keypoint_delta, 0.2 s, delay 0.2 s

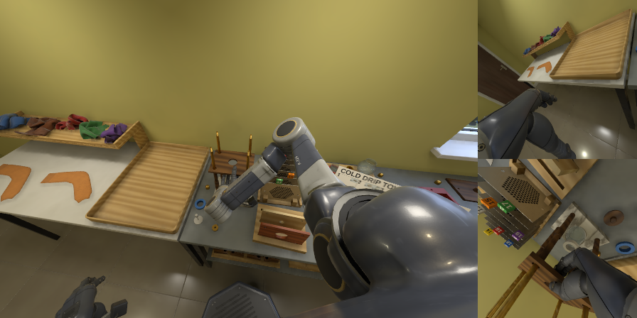R -17 531 448, 9 -16 98, 8 99 15, 5, tips 15 37 125, 22 57 125, 5 56 125, -13 55 121, -28 53 109. L -382 609 28, -9 99 10, 67 13 -73, 96, tips 15 12 123, 21 -106 124, 4 -106 125, -13 -107 122, -28 -104 102. Base. Head -26 46. Camera 784, 0 72 70, 100 0 0

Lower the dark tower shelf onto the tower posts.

R500541500500504501499495500t502523491i499490496m500493497r500497499l500500500 L500500500 B500500500
